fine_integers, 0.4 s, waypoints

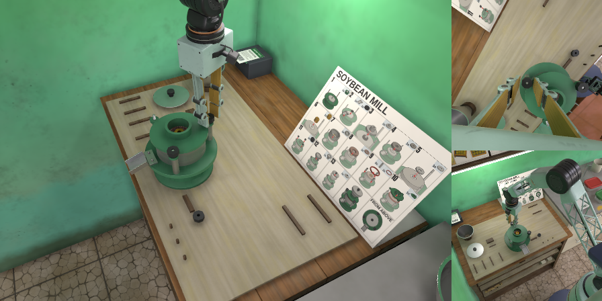R 762 251 190, 0 0 -100, -89 -45 0, 40. Base. Camera 463 -462 835, 31 62 -72, 90 -44 0
76152,25054,18973,-26759,16419,-53,4006,0,0,0

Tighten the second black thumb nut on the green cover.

76173,25077,19042,-30669,6655,-45,4007,0,-69,-1
